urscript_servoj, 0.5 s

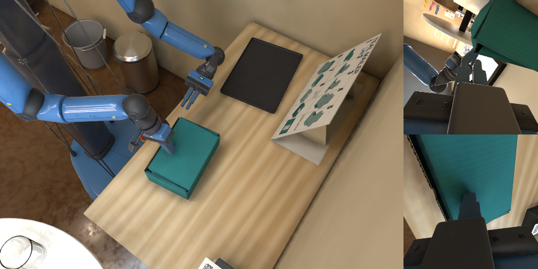R joints -23 -4 101 -9 -77 -66, 470 -89 914, 37 -1 -93, 93 -2 37, 0. L joints 14 15 45 -106 101 -107, 439 89 919, -6 -99 -14, 96 -2 -26, 10. Torso joints 819. Base. Camera 814 -454 1912, -24 41 -88, 90 44 -4
servoj([-0.3957, -0.0641, 1.7598, -0.1535, -1.3481, -1.1478]) # right
rq_move(255) # right
servoj([0.2476, 0.2563, 0.7898, -1.8507, 1.7623, -1.8755]) # left
rq_move(229) # left
set_torso([0.819])
set_base([0.000, 0.000, 0.0000])

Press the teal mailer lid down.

servoj([-0.3972, -0.0660, 1.7235, -0.1564, -1.3099, -1.1406]) # right
rq_move(254) # right
servoj([0.2473, 0.2579, 0.7870, -1.8507, 1.7617, -1.8762]) # left
